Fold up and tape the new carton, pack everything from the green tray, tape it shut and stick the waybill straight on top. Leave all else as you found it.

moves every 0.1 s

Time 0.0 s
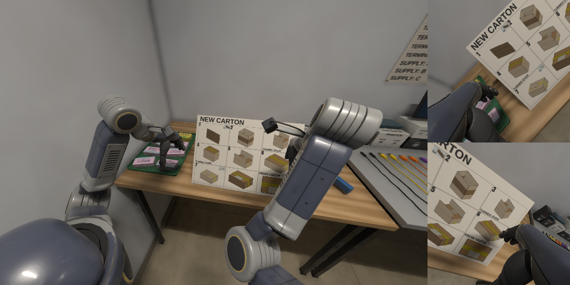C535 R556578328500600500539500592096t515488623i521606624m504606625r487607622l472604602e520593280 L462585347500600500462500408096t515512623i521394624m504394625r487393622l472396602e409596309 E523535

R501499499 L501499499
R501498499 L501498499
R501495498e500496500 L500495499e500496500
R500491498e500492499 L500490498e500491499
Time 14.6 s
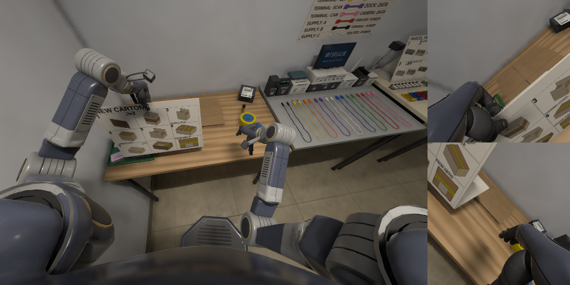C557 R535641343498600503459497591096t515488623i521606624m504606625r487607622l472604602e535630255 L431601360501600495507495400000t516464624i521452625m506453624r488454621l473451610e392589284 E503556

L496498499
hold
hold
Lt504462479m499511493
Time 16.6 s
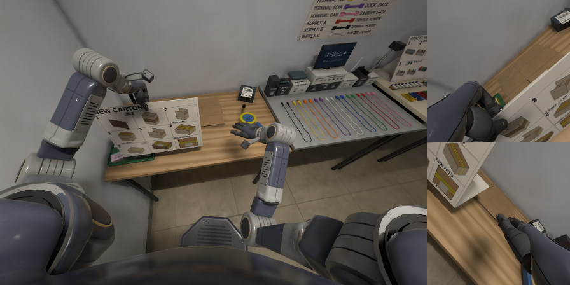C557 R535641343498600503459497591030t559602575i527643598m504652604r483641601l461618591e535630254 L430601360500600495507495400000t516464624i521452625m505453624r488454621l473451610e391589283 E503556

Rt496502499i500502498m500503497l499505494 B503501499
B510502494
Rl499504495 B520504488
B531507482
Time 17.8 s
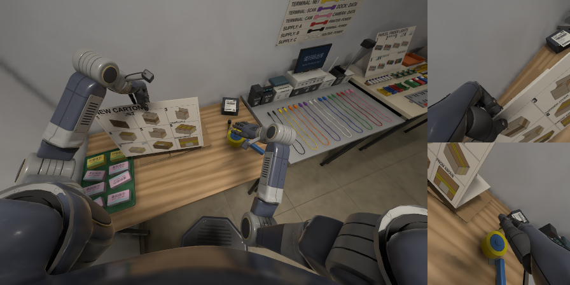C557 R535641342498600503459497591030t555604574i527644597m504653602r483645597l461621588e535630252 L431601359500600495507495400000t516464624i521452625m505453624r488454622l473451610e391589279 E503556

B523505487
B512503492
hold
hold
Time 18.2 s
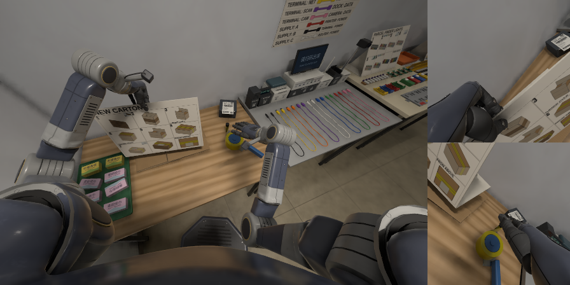C557 R535641342498600503459497591030t555604574i527644597m505653602r483645597l461621588e535630253 L431601359500600495507495400000t516464624i521452625m505453624r488454622l473451610e391589282 E503556

hold
hold
Rl500499500
hold
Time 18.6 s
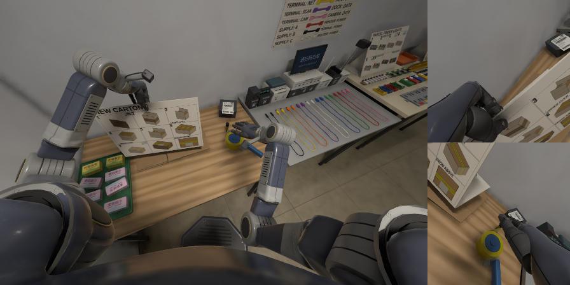C557 R535641343498600503459497591030t555604574i527644597m505653602r483645597l461620589e535630254 L431601360500600495507495400000t516464624i521452625m505453624r488454622l473451610e391589283 E503556

Lt504462480m501512492r500502499
Rl499504495
hold
hold
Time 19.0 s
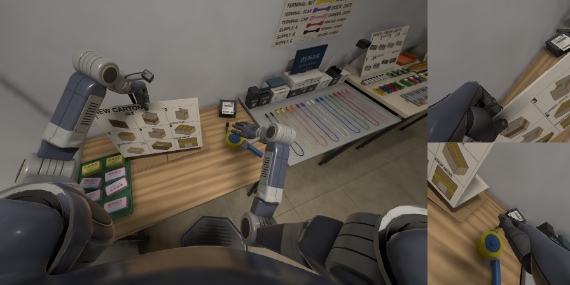C557 R535641343498600503459496591030t555604574i527644597m505653602r483645597l461620588e535630255 L430601360500600495507495400000t515464624i521452625m503454624r488454621l473451610e391589283 E503556

R488508503499499500500 L494499499500499500500m502511493
R472516507498498499500 L485499499500498500500
R459522509497497498500 L477499498500497500500
R450526510496496498500 L472498497500496500500
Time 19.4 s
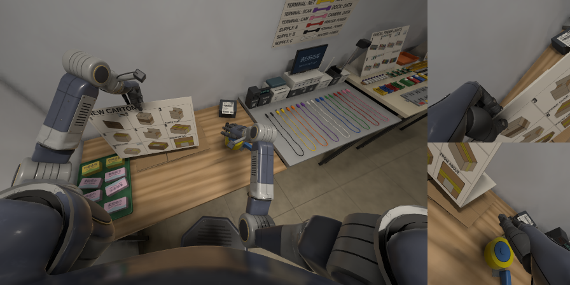C557 R521649346500600499456501590030t555604574i527644597m505653602r483645597l460621588e533629254 L423601360501600495511495401000t515464624i521452625m504454624r488454621l473451610e390590280 E503556

R448528510496496498500 L469498497500495500500
R448527510496496498500e481491509 L467499498500495500500e493498488
R447524510496496498500e477488513 L467499498500495500500e492498487
R446522511497496498500e476485517 L467499497500495501500e494499489
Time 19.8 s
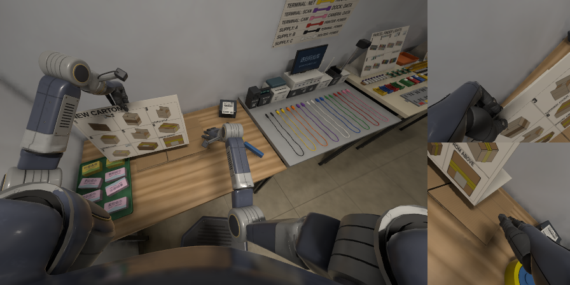C557 R498661351504600491451510587030t555604574i527644597m505653602r483645597l460621588e525625259 L408601359502600495518495402000t515464624i521452625m504454624r488454621l473451610e387590275 E503556

R447523511497496498500 L469499497500496501500e495499491
R450525510497496498500 L472499498500496500500e496498493
R462527508498497499500 L477498499500496500500e497498495
R477528505499499500500 L483497499e498498497
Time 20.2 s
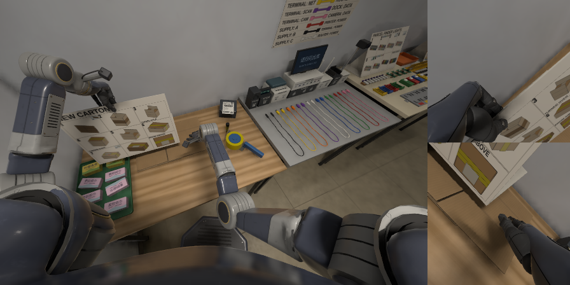C557 R479673354508599486447516583030t555604574i527644597m505653602r483645597l460621588e517618267 L396602359502600495524494403000t515464624i521452625m504454624r488454621l473451610e386589271 E503556

R490529502500500500500 L492497498e498499497
R499527499
R502522498 L502498498500499500500
R502516499
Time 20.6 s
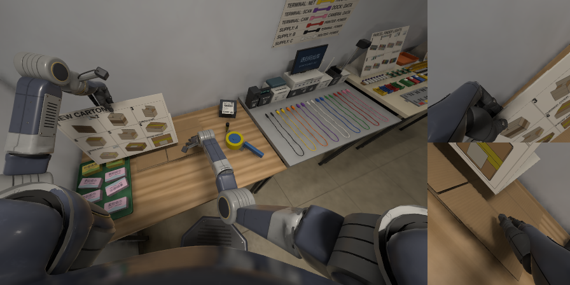C557 R477684355508599486447516583030t555604574i527644597m505653602r483645597l460621588e517617270 L395601358502600495525494403000t515464624i521452625m504454624r488454621l473451610e385589270 E503556

R502511499
R501508499 Lt503462479r500501500
Rl500499500
R502501499
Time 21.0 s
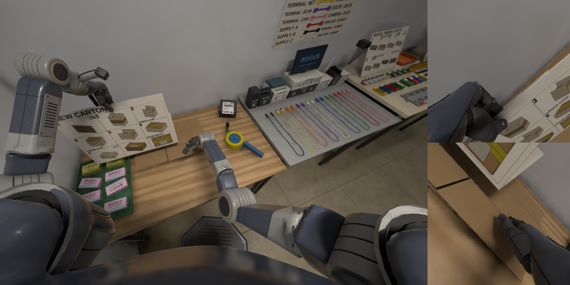C557 R477687355508599487447515583030t555604574i527644597m504654601r483645597l461620589e518617270 L395602358502600495525494403000t515464624i521452625m504453624r488454622l473451610e385589270 E503556

hold
Rl499504495
Rm500499502
hold
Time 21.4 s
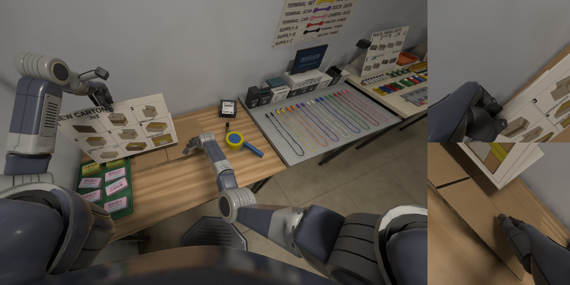C557 R477687355508599487447515583030t555604574i527644597m505655601r483645597l461620589e518617270 L395602358502600495525494403000t515464624i521452625m504453624r488454622l473451610e385589270 E503556

R502499497m499498502 L501498499
R503499495m499497504
R506500492
R510500489499499500500m499498502
